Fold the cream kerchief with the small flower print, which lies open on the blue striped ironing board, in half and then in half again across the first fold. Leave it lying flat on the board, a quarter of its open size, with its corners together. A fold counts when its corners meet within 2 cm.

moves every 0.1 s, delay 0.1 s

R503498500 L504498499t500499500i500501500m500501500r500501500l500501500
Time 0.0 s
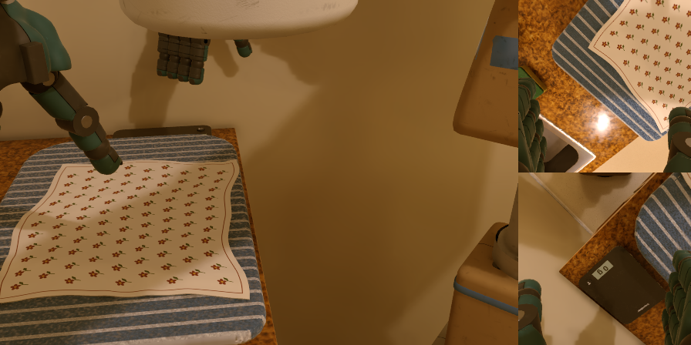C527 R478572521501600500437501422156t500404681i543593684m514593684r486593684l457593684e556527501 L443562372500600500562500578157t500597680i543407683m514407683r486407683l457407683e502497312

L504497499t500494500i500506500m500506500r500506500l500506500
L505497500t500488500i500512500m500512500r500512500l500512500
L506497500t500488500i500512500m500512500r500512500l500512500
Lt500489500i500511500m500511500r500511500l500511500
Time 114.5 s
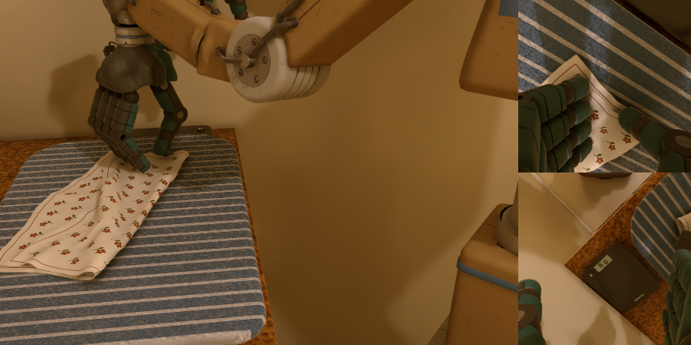C527 R478559521501600500437501422156t500404681i543593684m514593684r486593684l457593684e556513500 L450597471500600493579505562037t500532680i543469683m514469683r486469683l457469683e508543416

L505501499500504500500t500524499i500479499m500485500r500485500l500485500
L506501499500504500500t500523499i500481499
L506501498500505500500t500519499i500492500m500495500r500495500l500495500
L505501499500505500500t500514500
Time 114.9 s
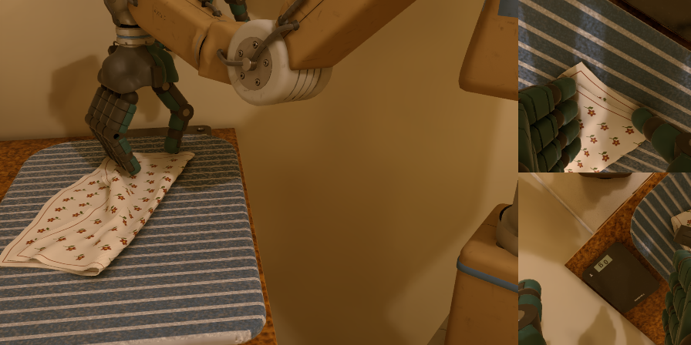C527 R478559521501600500437501422156t500404681i543593684m514593684r486593684l457593684e556514500 L450598471499600494583504556073t500552679i543454683m514454683r486454683l457454683e509544415

L505500499499504500500t500506500i500498500
L505500500499503500500t500492501i500502500m500502500r500502500l500502500
L505496500t500482500i500505500m500505500r500505500l500505500
L504491499500501500500t500474498i500508499m500508499r500508499l500508499
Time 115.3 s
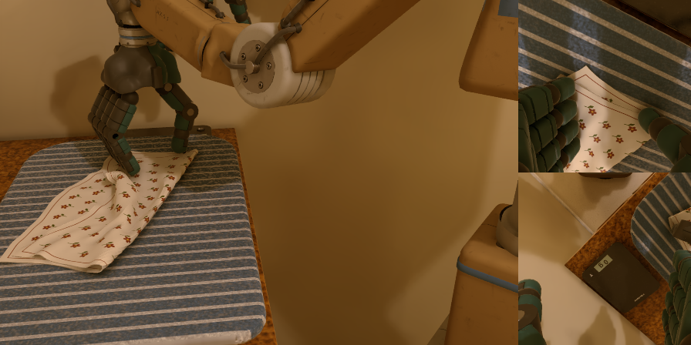C527 R478559521501600500437501422156t500404681i543593684m514593684r486593684l457593684e556514500 L451597471499600494585504553071t500552680i543455683m514455683r486455683l457455683e510545415

L502486499t500477497i500508499m500508499r500508499l500508499
L502482500t500486498i500507499m500507499r500507499l500507499
L502482500t500511502i500494501m500494501r500494501l500494501
L502485500
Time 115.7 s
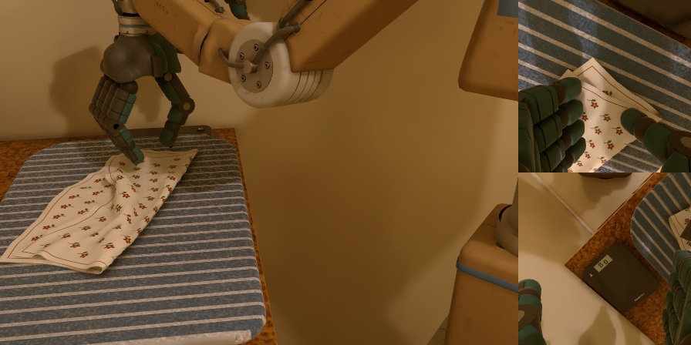C527 R478559521501600500437501422156t500404681i543593684m514593684r486593684l457593684e556514500 L452591471499600494585504552046t500534678i543463683m514463683r486462683l457463683e509544415

hold
L502496500
Lt500504500
hold
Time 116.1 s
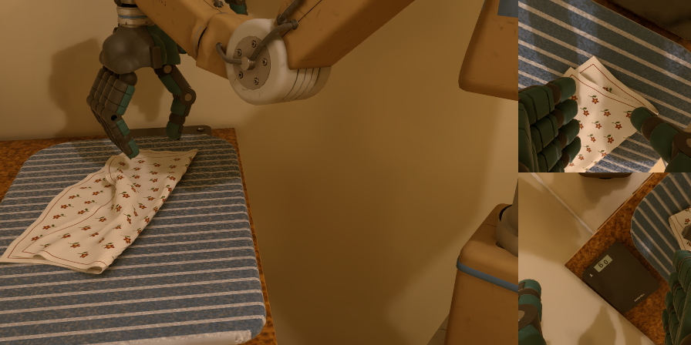C527 R478559521501600500437501422156t500404681i543593684m514593684r486593684l457593684e556514500 L452590471499600494585504552067t500548680i543455684m514455684r486455684l457455684e508544415

L501498499500503500500t500503500i500498500m500498500r500498500l500498500
L499496496500517499500t500508500i500492500m500492500r500492500l500492500
L496494492501533498500t500511500i500489500m500489500r500489500l500489500
L494493490502541498500
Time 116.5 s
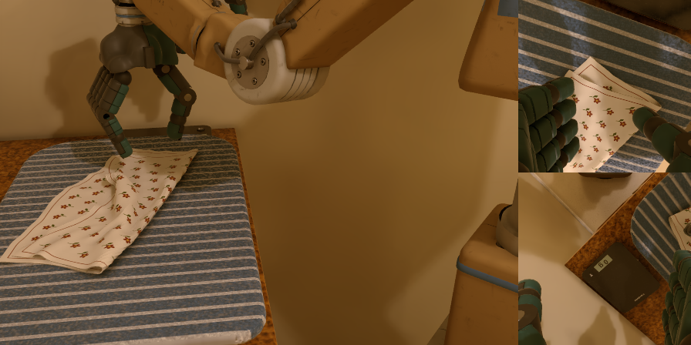C527 R478559521501600500437501422156t500404681i543593684m514593684r486593684l457593684e556514500 L450589469499600495596502529078t500552680i543449684m514449684r486449684l457449684e507543414

L494493489502542498500
L494492490502542498500
L494493491502541498500
L494494491502541498500
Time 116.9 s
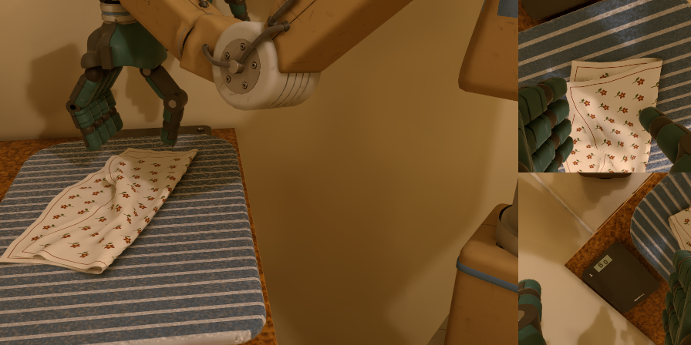C527 R478559521501600500437501422156t500404681i543593684m514593684r486593684l457593684e556514500 L446586464501600499591499459089t500558680i543444684m514444684r486444684l457444684e504543409

L494495490502541498500
L494495490502541498500
L494497490502542498500
L494497490502541498500
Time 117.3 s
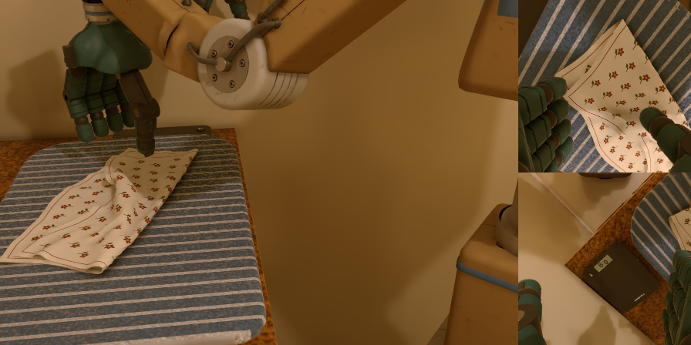C527 R478559521501600500437501422156t500404681i543593684m514593684r486593684l457593684e556514500 L443585461503600500556498417089t500559680i543444684m514444684r486444684l457444684e500542405

L494498490502541498500
L494499491502541498500
L494500491502542498500
L494500491502542499500
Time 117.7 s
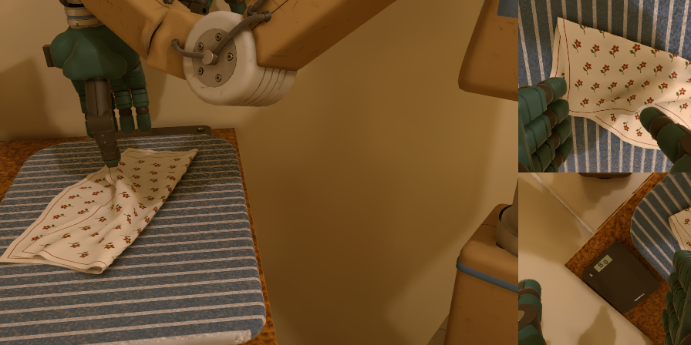C527 R478559521501600500437501422156t500404681i543593684m514593684r486593684l457593684e556514500 L440586456508600500488501401089t500559680i543444684m514444684r486444684l457444684e497539402

L494500490502541499500
L494500491502541498500
L495500492502538499500
L497499495501524500500
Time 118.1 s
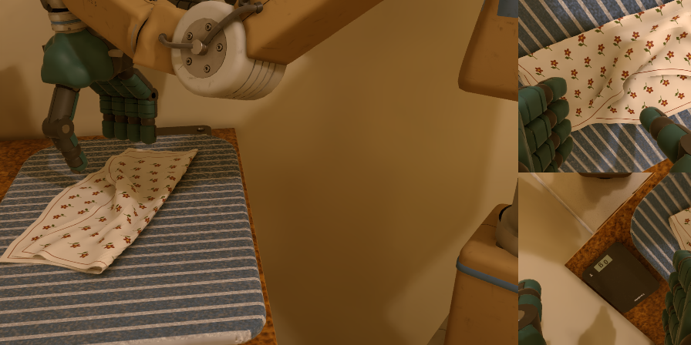C527 R478559521501600500437501422156t500404681i543593684m514593684r486593684l457593684e556514500 L437587453510599498439505421089t500559680i543444684m514444684r486444684l457444684e495537401

hold
hold
L503498500
hold
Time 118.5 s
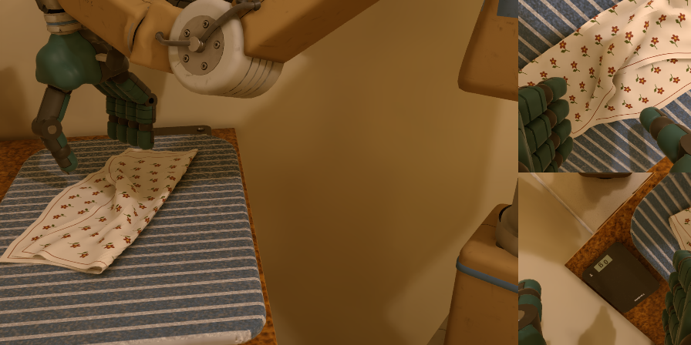C527 R478559521501600500437501422156t500404681i543593684m514593684r486593684l457593684e556514500 L436587452510600498434505425089t500559680i543444684m514444684r486444684l457444684e494536401

hold
hold
L503498499
hold
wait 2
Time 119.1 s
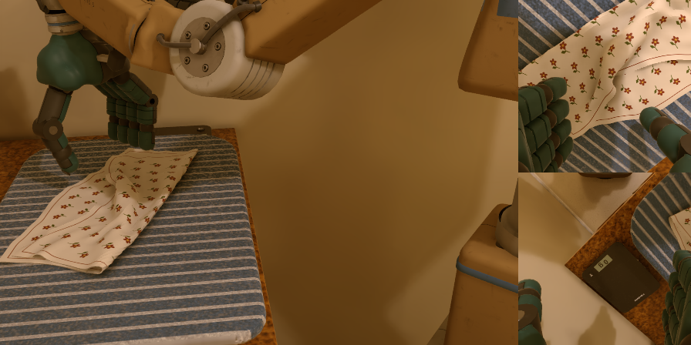C527 R478559521501600500437501422156t500404681i543593684m514593684r486593684l457593684e556514500 L437587452509600498434505425089t500559680i543444684m514444684r486444684l457444684e495537401

L500510500500504500500
L499521500500507500500
L500522500500505500500
L501515500500503500500
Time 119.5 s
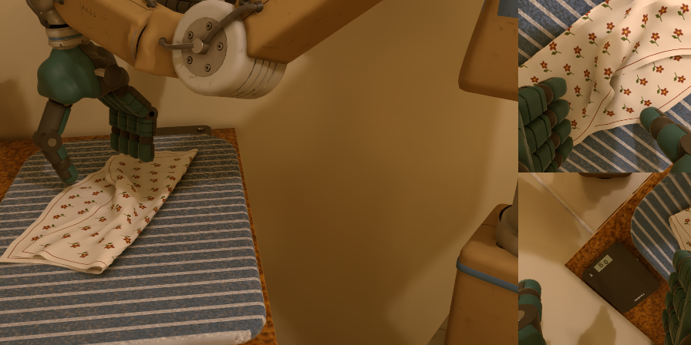C527 R478559521501600500437501422156t500404681i543593684m514593684r486593684l457593684e556514500 L435594452510599497429505430089t500559680i543444684m514444684r486444684l457444684e495537402

L502510500
L503506500
hold
L503502499
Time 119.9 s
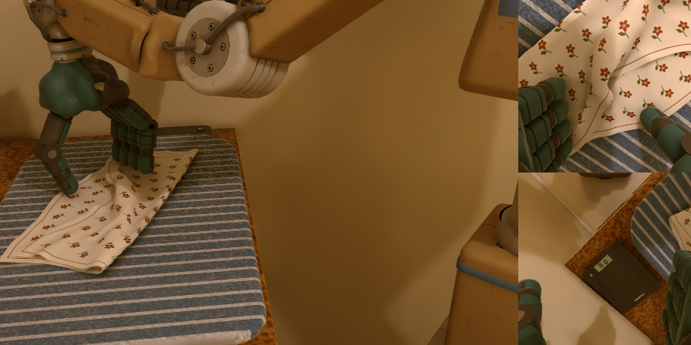C527 R478559521501600500437501422156t500404681i543593684m514593684r486593684l457593684e556514500 L435597452509600496428504430089t500559680i543444684m514444684r486444684l457444684e496537403

hold
hold
L502502498501499499500t500507500i500494500m500494500r500494500l500494500
L502502497501498499500t500514500i500489500m500489500r500489500l500489500
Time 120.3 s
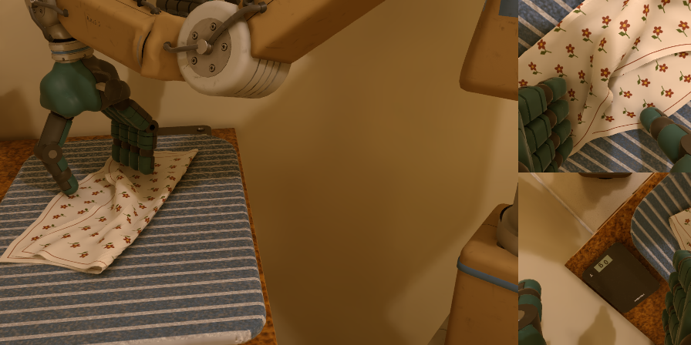C527 R478559521501600500437501422156t500404681i543593684m514593684r486593684l457593684e556513500 L435597452509600496429504430090t500559680i543443684m514443684r486443684l457443684e496537403

L501502496t500520500i500487500m500487500r500487500l500487500
L501502495500498499500t500520500
L502501495t500517499
L502500495501498499500t500512499
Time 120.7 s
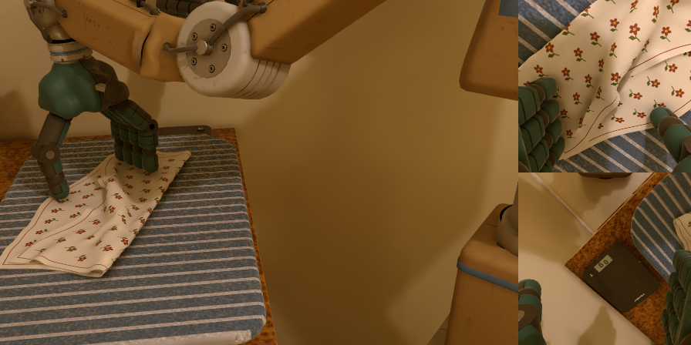C527 R478559521501600500437501422156t500404681i543593684m514593684r486593684l457593684e556513500 L435597451508600496430503428119t500576681i543431684m514431684r486431684l457431684e496538402

L501498495t500505499
L501493496t500494501i500501500m500501500r500501500l500501500
L501485497t500484502i500504500m500504500r500504500l500504500
L500477497t500477502i500507500m500507500r500507500l500507500
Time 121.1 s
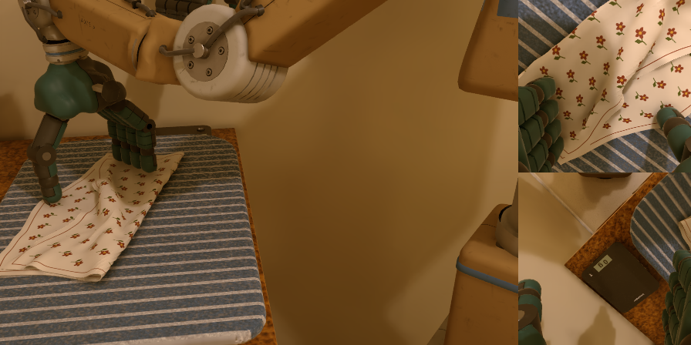C527 R478559521501600500437501422156t500404681i543593684m514593684r486593684l457593684e556514500 L434595450509600497431504428119t500576681i543432684m514432684r486432684l457432684e495538401

L497471495t500478502i500507501m500507501r500507501l500507501
L497471494t500503499i500496500m500496500r500496500l500496500
L498480496
hold
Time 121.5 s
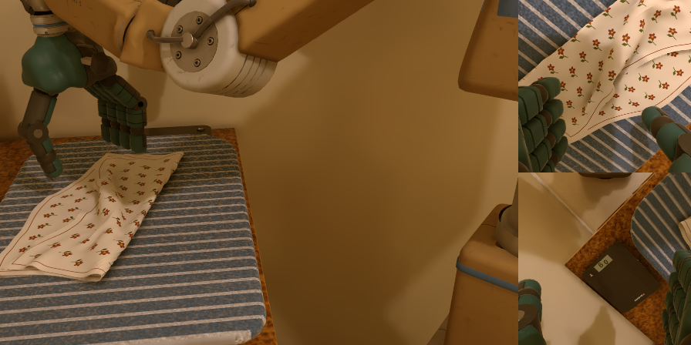C527 R478559521501600500437501422156t500404681i543593684m514593684r486593684l457593684e556514500 L432585448509600498431504428107t500566682i543433684m514433684r486433684l457433684e492534399

hold
hold
L505498496499491500500t500499500i500502500m500502500r500502500l500502500
L506498491499483501500t500492500i500508500m500508500r500508500l500508500
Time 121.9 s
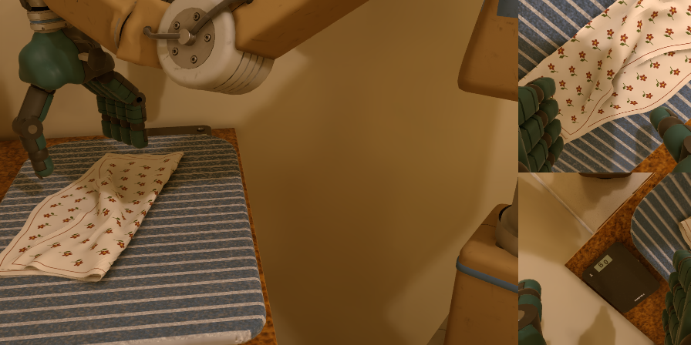C527 R478559521501600500437501422156t500404681i543593684m514593684r486593684l457593684e556514500 L433585447509600497438504422115t500572681i543431684m514431684r486431684l457431684e492535399

L507499489499480501500t500489500i500511500m500511500r500511500l500511500
L506499489500480501500t500489500i500511500m500511500r500511500l500511500
L506499490500480501500t500489500i500511500m500511500r500511500l500511500
L506499490499480501500t500489500i500511500m500511500r500511500l500511500
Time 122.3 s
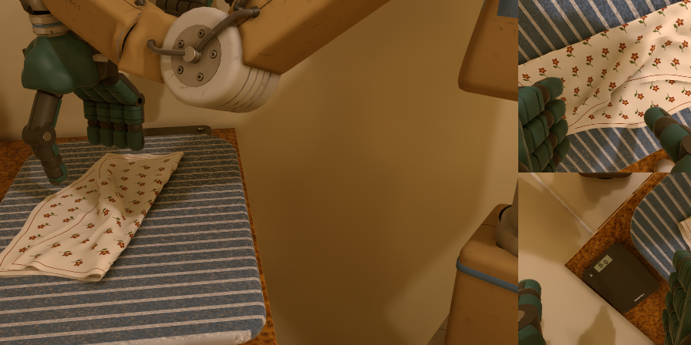C527 R478559521501600500437501422156t500404681i543593684m514593684r486593684l457593684e556514500 L435585442508600500464502407091t500561681i543444684m514444684r486444684l457444684e494538393

L507499490499480500500t500489500i500511500m500511500r500511500l500511500
L507498490499480500500t500489500i500512500m500512500r500512500l500512500
L506498490499480501500t500489500i500512500m500512500r500512500l500512500
L506499490499480501500t500488500i500512500m500512500r500512500l500512500
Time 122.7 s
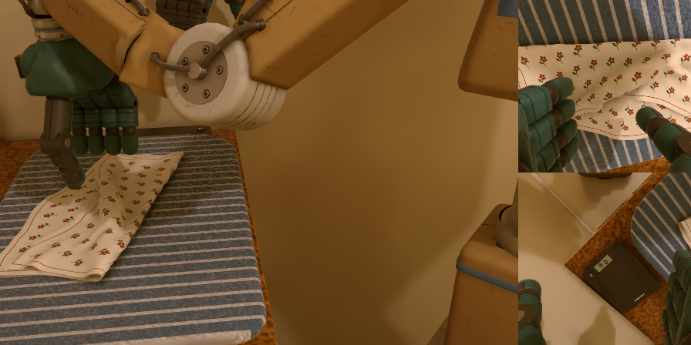C527 R478559521501600500437501422156t500404681i543593684m514593684r486593684l457593684e556514500 L436586438506600500494501400067t500550681i543457684m514457684r486457684l457457684e495541387

L507499490500480501500t500488500i500513500m500513500r500513500l500513500
L507499490500480501500t500488500i500513500m500513500r500513500l500513500
L506499490499480500500t500487500i500506500m500506500r500506500l500506500
L506499490499480500500t500488500i500506500m500506500r500506500l500506500
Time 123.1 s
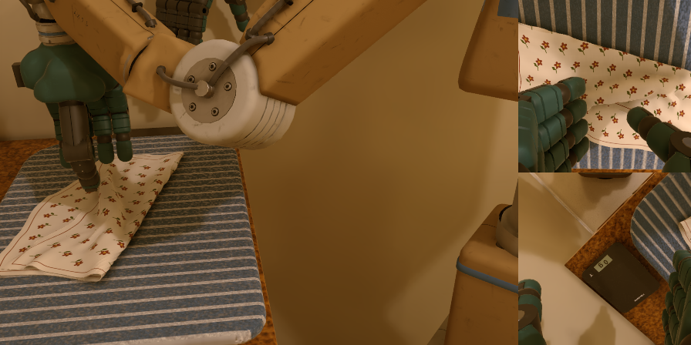C527 R478559521501600500437501422156t500404681i543593684m514593684r486593684l457593684e556514500 L439586434505600501525500403042t500538681i543470684m514470684r486470684l457470684e497544382

L506498491499480501500t500493498i500504499m500504499r500504499l500504499
L506498490500480501500t500497500
L506499490500481501500t500496499
L506499490499481500500t500490497i500504499m500504499r500504499l500504499
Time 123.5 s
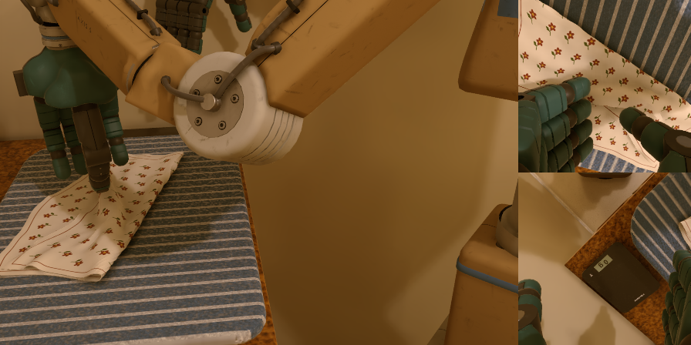C527 R478559521501600500437501422156t500404681i543593684m514593684r486593684l457593684e556514500 L440586430503600502549500413034t500533680i543473683m514473683r486473683l457473683e499545376

L507499490499480500500t500498500i500500501m500500501r500500501l500500501
L506498491499480501500t500496499i500501500m500501500r500501500l500501500
L506499490499480501500t500502502i500498501m500498501r500498501l500498501
L506499490500480501500t500502501i500499500m500499500r500499500l500499500
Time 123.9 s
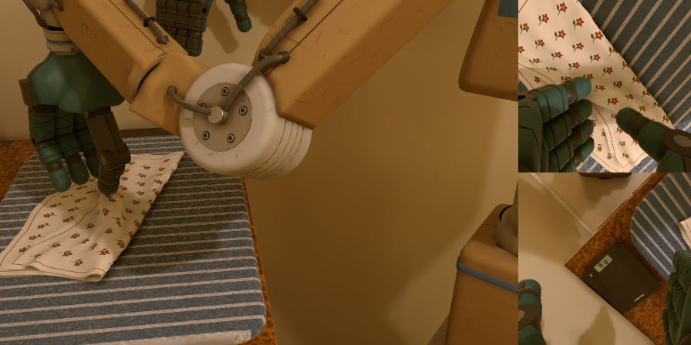C527 R478559521501600500437501422156t500404681i543593684m514593684r486593684l457593684e556514500 L442587425501600501576500435029t500529680i543474683m514474683r486474683l457474683e500547372

L507499490500480501500
L506498490499480501500
L506499490499480500500
L506499491499482500500
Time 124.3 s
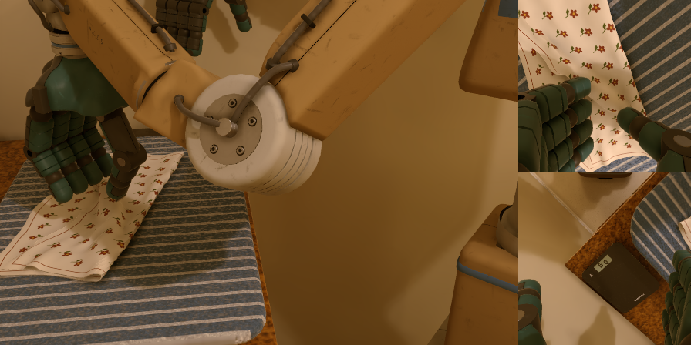C527 R478559521501600500437501422156t500404681i543593684m514593684r486593684l457593684e556514500 L444587422500600501590501457031t500530680i543473683m514473683r486473683l457473683e502548367

L504498495500489500500
hold
hold
hold
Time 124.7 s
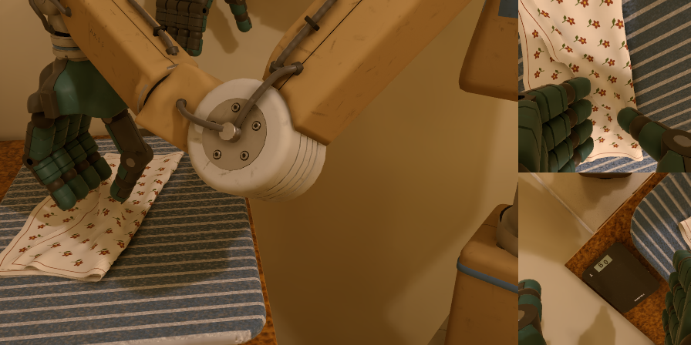C527 R478559521501600500437501422156t500404681i543593684m514593684r486593684l457593684e556514500 L445587420500600501594501467031t500530680i543473683m514473683r486473683l457473683e502548365

hold
hold
L503500502499489500500t500505500i500496500m500496500r500496500l500496500
L503503505499477501500
L502504507499473501500i500496500m500496500r500496500l500496500
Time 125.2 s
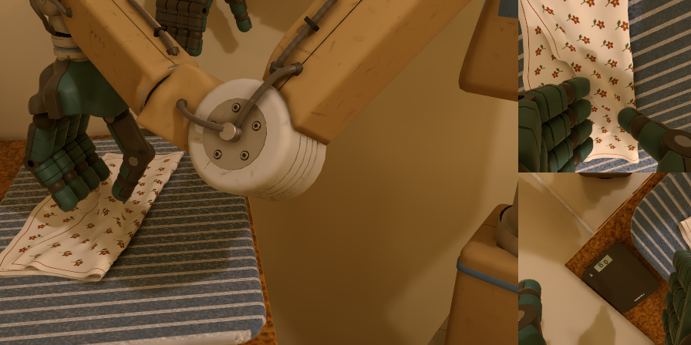C527 R478559521501600500437501422156t500404681i543593684m514593684r486593684l457593684e556514500 L445588421499600500598501483036t500532680i543471684m514471684r486471684l457471684e503549367

L503503508499473500500
L503503507499473500500t500501500
L503505506499475500500
L503509505500481501500
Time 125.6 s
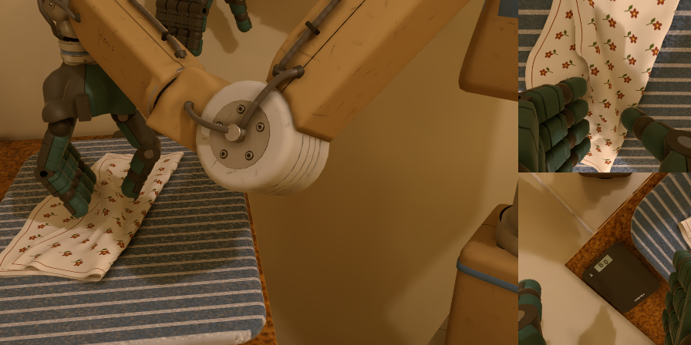C527 R478559521501600500437501422156t500404681i543593684m514593684r486593684l457593684e556514500 L445591424500600498597500523040t500534680i543469684m514469684r486469684l457469684e504550372

L504512504500488501500
L506513502
L506511502
L505508501
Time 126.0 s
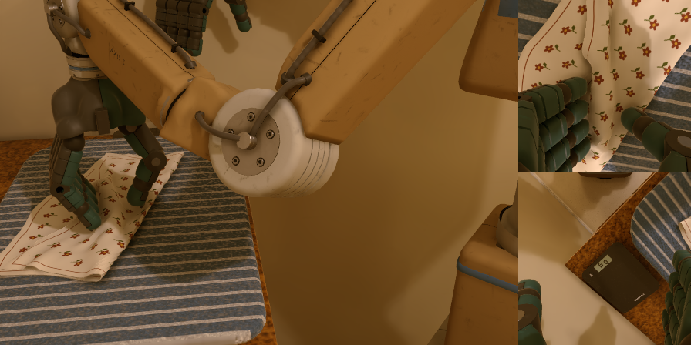C527 R478559521501600500437501422156t500404681i543593684m514593684r486593684l457593684e556514500 L447597426500600498594501533040t500534680i543469684m514469684r486469684l457469684e507553373

L504505501
hold
hold
hold
